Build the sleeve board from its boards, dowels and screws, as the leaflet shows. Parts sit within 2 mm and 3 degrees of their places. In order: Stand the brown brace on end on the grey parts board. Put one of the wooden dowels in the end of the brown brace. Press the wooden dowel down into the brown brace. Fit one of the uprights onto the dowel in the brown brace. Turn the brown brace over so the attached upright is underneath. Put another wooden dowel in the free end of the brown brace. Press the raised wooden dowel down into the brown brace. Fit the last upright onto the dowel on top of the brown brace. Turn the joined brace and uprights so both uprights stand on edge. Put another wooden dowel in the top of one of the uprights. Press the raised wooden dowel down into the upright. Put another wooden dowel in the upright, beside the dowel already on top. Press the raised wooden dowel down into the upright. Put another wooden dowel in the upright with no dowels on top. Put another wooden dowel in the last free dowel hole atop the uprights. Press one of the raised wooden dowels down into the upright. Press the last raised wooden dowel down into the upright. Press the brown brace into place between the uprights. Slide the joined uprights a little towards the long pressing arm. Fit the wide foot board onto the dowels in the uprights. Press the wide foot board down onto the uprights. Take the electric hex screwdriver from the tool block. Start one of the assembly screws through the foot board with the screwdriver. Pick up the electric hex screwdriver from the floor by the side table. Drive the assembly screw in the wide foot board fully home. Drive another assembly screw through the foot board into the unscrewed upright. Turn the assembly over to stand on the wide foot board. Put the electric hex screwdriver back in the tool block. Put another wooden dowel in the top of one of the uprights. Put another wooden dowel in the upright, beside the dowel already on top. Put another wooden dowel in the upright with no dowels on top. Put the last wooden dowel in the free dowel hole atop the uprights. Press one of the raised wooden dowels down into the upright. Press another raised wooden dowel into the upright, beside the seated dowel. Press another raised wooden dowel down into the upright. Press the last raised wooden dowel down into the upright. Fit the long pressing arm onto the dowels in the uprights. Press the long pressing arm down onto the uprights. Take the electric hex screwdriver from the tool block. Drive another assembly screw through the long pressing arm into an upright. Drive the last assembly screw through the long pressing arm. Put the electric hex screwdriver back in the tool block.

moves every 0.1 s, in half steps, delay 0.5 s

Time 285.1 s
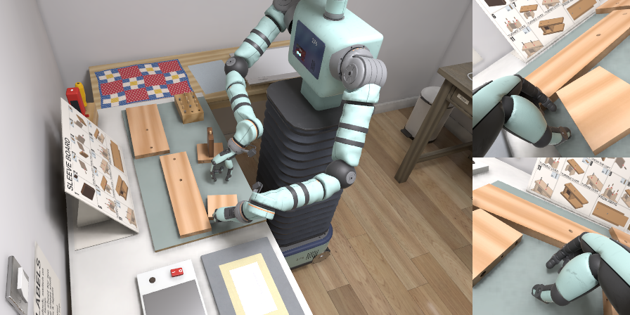C545 R495747467502593463400500495017t512519604i513560605m505536562e506689555 L498743423499593537599497510018t513482605i513440606m505463562e587708441

hold
hold
Re494492494
L502498503
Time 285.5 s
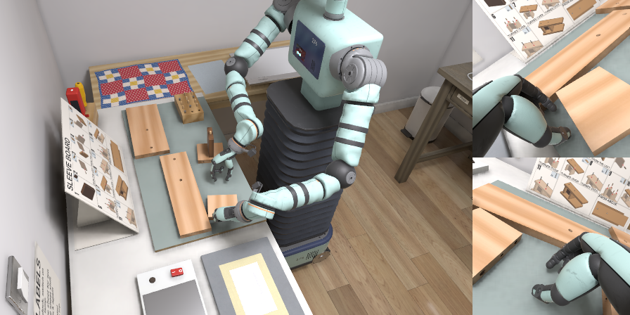C545 R495746468502593463400500495017t512519604i513560605m505536562e505689556 L498743423499593537599497510018t513482605i513440606m505463562e587708442

R501498502e494488494 L500502504
L500504504
R502498503e497488495 L501506506
R502498503 L502506508
L502506508
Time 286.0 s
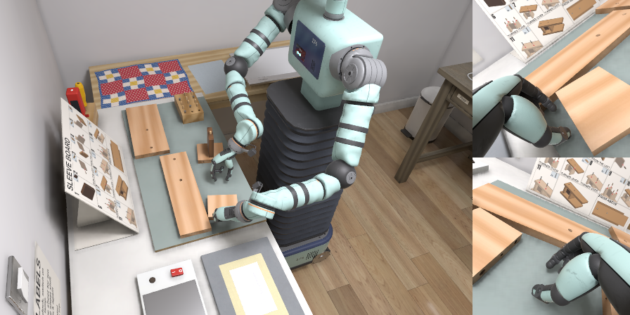C545 R495747468502593463400500495017t512519604i513560605m505536562e505688555 L498743423499593537599497510018t513482605i513440606m505463562e588708441

R501498502 L501504509
R501500502 L500500512
L500498512
L501496513
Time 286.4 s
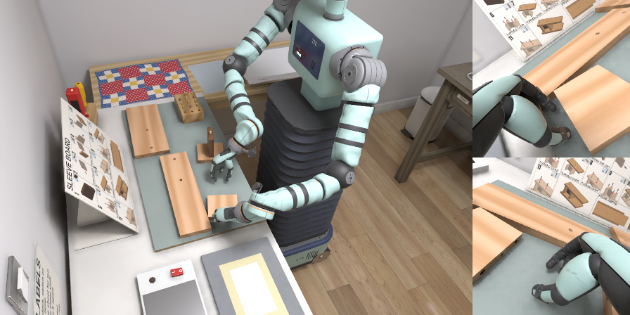C545 R495747468502593463400500495017t512519604i513560605m505536562e504686554 L498744424499593537599497510018t513482605i513440606m505463562e587708442

L499496514
R501498502 L499496514
L499496514
L501496513
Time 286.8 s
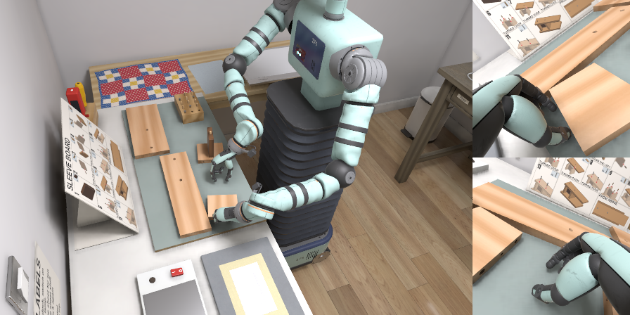C545 R495747467502593463400500495017t512519604i513560605m505536562e504686554 L498746425499593537599497510018t513482605i513440606m505463562e588709443

R500498504 L502496515
L502496515
R502498503 L501496513
R501498502 L499496514
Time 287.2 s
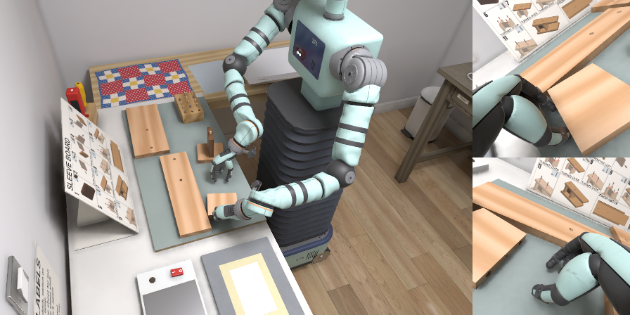C545 R495748467502593463400501495017t512519604i513560605m505536562e504686554 L498746428499593537599497510018t513482605i513440606m505463562e588710444

R501498502 L499496514
L499496514
R500498504 L501496513
L501496513
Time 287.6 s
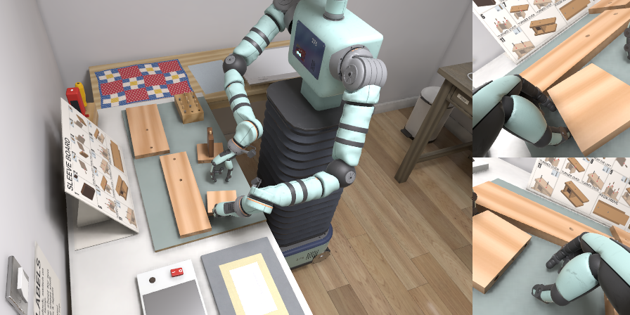C545 R495748468502593463400501495017t512519604i513560605m505536562e504686554 L498746430499593537599497510018t513482605i512440606m505463562e589711445

R502498503 L501496513
R501500502 L501496513
L501498513
L501498513
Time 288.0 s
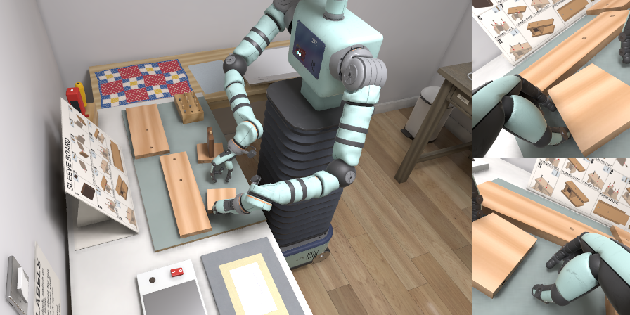C545 R495748467502593463400501495017t512519604i513560605m505536562e504686554 L497746433499593537599497510018t513482605i512440606m505463562e589711446

L501496513
R502498503 L500496516
L500496516i500500499
R501500502 L501496513
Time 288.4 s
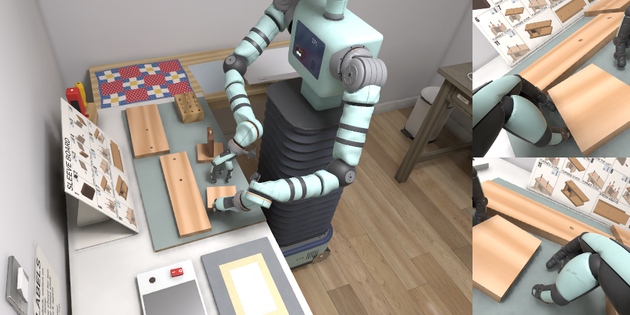C545 R495749467502593463400500495017t512519604i513560605m505536562e504686554 L497746436499593537599497510018t513482605i512440606m505463562e590712447

L500496512
L499496510i500499500
R502498503 L501496509
hold
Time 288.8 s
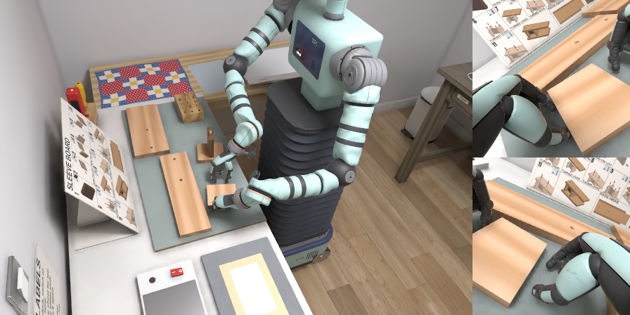C545 R495749468502593463400501495017t512519604i513560605m505536562e505686554 L497746438499593537599497510018t513482605i512440606m505463562e590713448

hold
hold
hold
R502496499 L500498504
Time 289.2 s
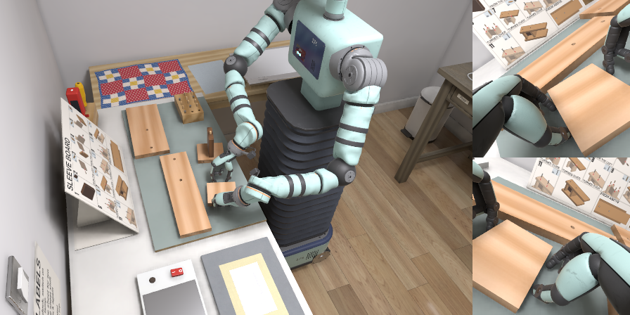C545 R495749467502593463400500495017t512519604i513560605m505536562e505686554 L497746440499593537599497510018t513482605i513440605m505463562e591713449

L500496507
R502496499 L500496507
L501496506i500500501
R502496499t501499500 L501496506
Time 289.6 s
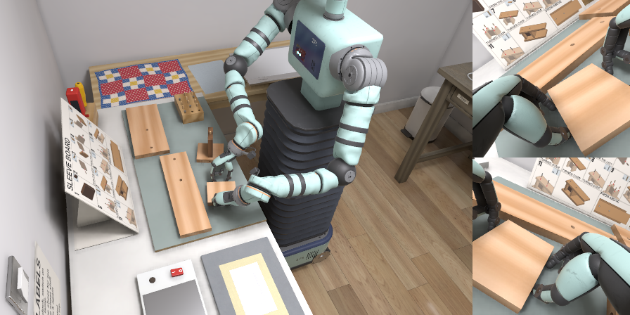C545 R495749467502593463400500495017t512519604i513560605m505536562e505686554 L497746440499593537599497510018t513482605i513439605m505463562e591713449

L501498506
Rt502499500 Li501501500
Rt502499501 L501498506500500500500t502500500
Rt503499501
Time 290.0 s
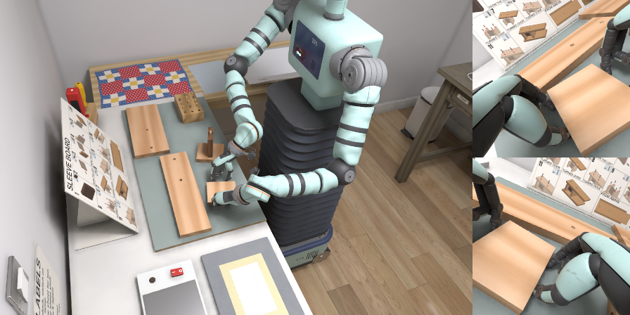C545 R495749467502593463400500495017t512519604i512560605m505536562e505686553 L497746441499593537599497510018t512482605i512439605m505463562e591713449

hold
Ri501500501 Li501502500
hold
Rt504500500
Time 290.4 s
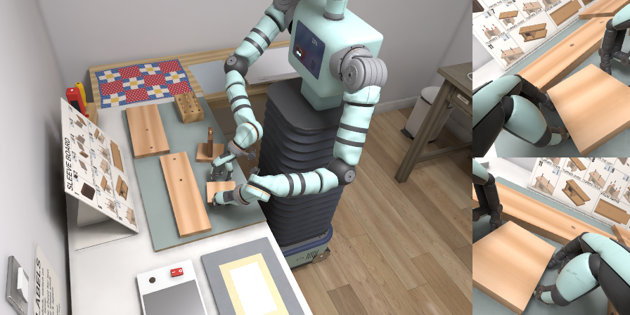C545 R495749467502593463400500495018t511518604i512560605m505536562e505686553 L497746441499593537599497511018t512482604i512439606m505464562e591713449

Lt503501500
hold
R503496498i501501500 L500496507i502502500
R503494498t504500500 L500494507
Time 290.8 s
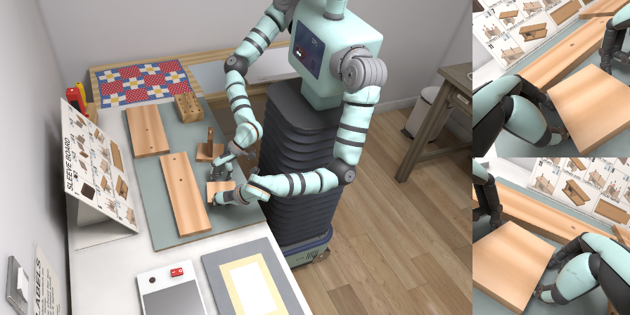C545 R495749467502593463400500495017t512518605i512560606m505536562e505686553 L497746441499593536599497511018t512481604i512439606m505464562e591713449

R502490499 L501490506i502502499
R502484499 L501486506
R502482499t505500500i501501500 L501484509t503500500
R502484499 L501484509i501502500
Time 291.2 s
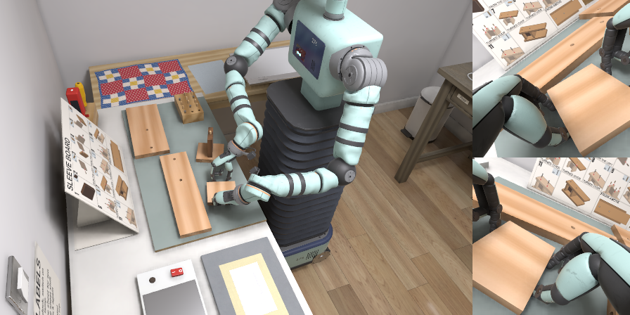C545 R495749467502593463400500495017t512518605i513560606m505536562e505686553 L497746441499593536599497511018t512482604i512439606m505464562e591713449

R502484499 L501484506t502495499i501505499
R502484499 L501484506t502486497i502513497m500500498
R503486501 L500488507t502477494i503522494m500500497
R503490501i500501500 L500490507
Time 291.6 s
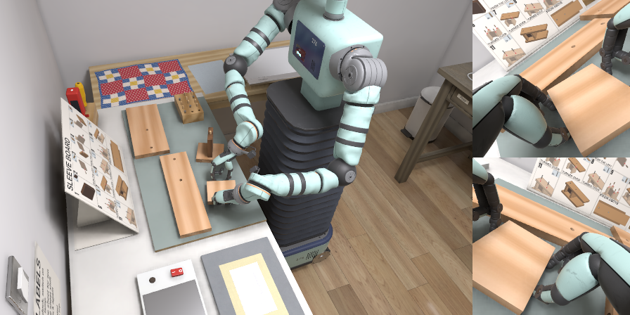C545 R495747467502593464400500495018t512518605i513560606m505536562e504686554 L497744441499593536599497511018t512482604i513439605m505464562e591713449

R502492499t506502500 Lt501493498i502510497m500500497
Lt500506502i500498501m500500497
Rt507503500 Lt499509503i499494502
Lt499510503i499493502m500500497
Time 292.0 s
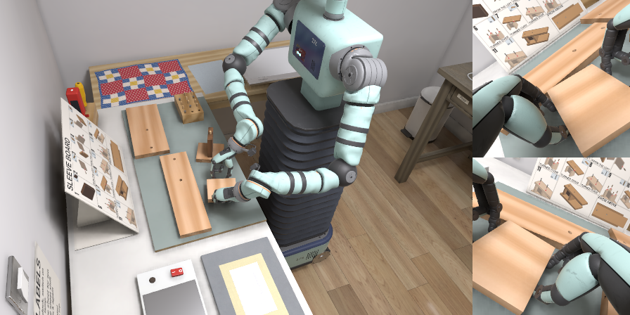C545 R495745467502593464400501495019t512517605i513560605m505536562e504685554 L497741441499593536599497511004t513472602i513447603m505464561e591712448

Rt507503500 Lt500509502i500493502
R502492499 L502494508t501507501i500495501m500499499
R503488501t505503499 L502490508t501506501i500496501m500500501
R504482502 L501482509t501505501m500500502
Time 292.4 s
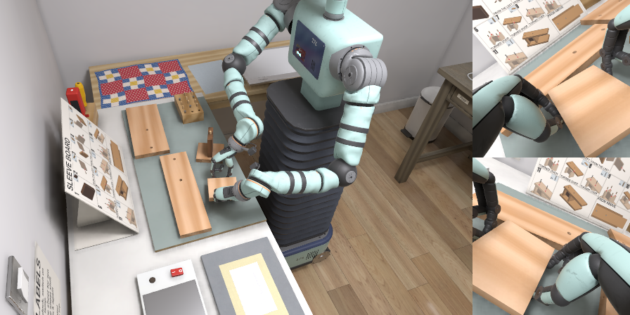C545 R495744467502593463400500495019t512517605i513561605m505536562e503685554 L496741441499593536599497511000t513469602i513450603m505463557e591712448

R503474505500502500500 L498474513500502500500i500498500m500500503
R501464509500504500500t504502500i501498500 L497466515501504502500
R501458509 L498460517503504501500t502503501i500498501m500500503
R503452512500502500500t501504500i501494499 L497454518502504499500
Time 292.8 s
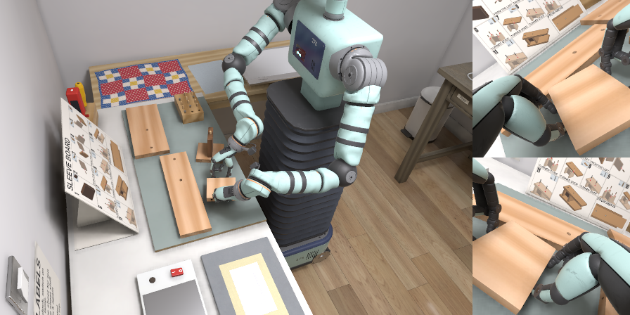C545 R495744467502593463400500495018t514518605i512562605m505536562e503685555 L497740441499593536599497511009t511475603i513444604m505463555e591712447

R502448515500504500500t500511498i502487497m500500498 L497452523502504499500
R500452521502504499500t500515496i502483496m500500497 L495452526503504501500m500500501
R499454526t500509498i501490498 L492452530503504501500
R496456533500502500500t500501500i501498500m500500497 L491456533m500500501
